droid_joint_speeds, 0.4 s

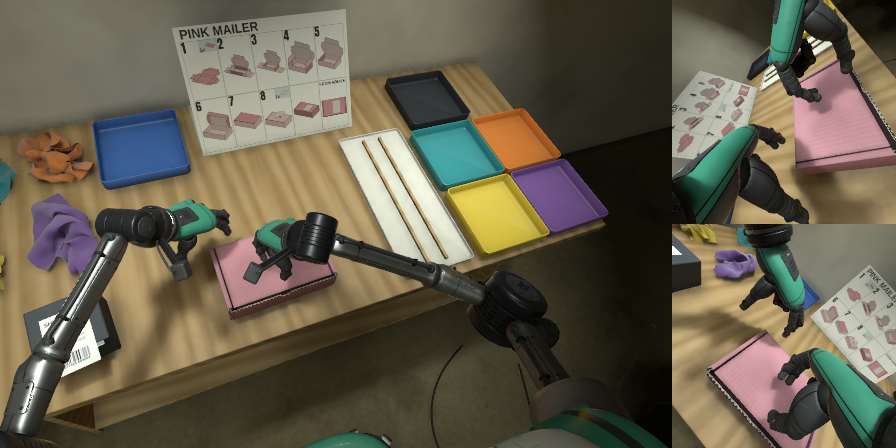R joints 63 23 -63 96 41 -82 44, 527 0 918, -11 -2 -99, 95 30 -11, 43, tips 15 18 124, 24 76 125, 6 76 125, -10 40 66, -21 39 60. L joints 73 35 -70 71 89 -56 -39, 618 122 900, 8 3 -100, -44 90 -1, 93, tips 15 7 124, 23 -101 125, 6 -101 125, -10 -40 66, -21 -39 60. Torso joints 272. Base. Camera 185 103 1654, 45 -29 -84, -35 -93 13

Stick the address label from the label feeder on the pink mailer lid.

[0.07, 0.09, 0.02, -0.14, 0.35, 0.32, -0.66, 0.55, 0.000, 0.000, 0.000, 0.000, 0.000, 0.000, 0.000, 0.000, 0.000, 0.000, 0.000, 0.000, 0.000, 0.000, 0.000, 0.18, 0.22, -0.06, 0.38, -0.15, -0.28, -0.17, 0.31, 0.000, -0.036, 0.001, 0.000, 0.043, 0.001, 0.000, 0.039, 0.000, 0.000, 0.000, 0.000, 0.000, 0.000, 0.000, -0.001, 0.000, 0.000, 0.000]
